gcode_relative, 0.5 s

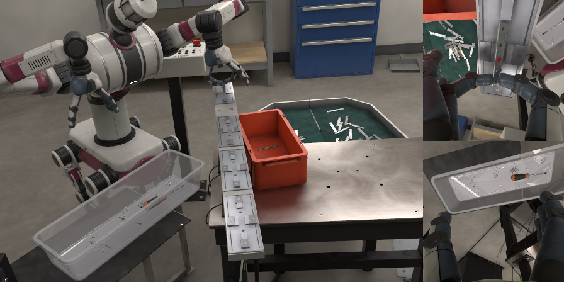R 480 -280 448, 0 0 -100, 0 100 0, 126, tips 0 -75 145, 23 74 147, 0 74 147, -23 74 147. L 649 159 446, 6 16 -99, -66 -73 -16, 4, tips 0 15 130, 23 -79 145, 0 -7 130, -23 -81 144. Camera 1711 -818 1045, -67 56 -50, 68 73 -8

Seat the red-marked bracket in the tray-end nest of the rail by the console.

T2 G91 G1 X-0.8 Y0.0 Z-0.1 A-0.8 B1.3 C0.7 S0.0
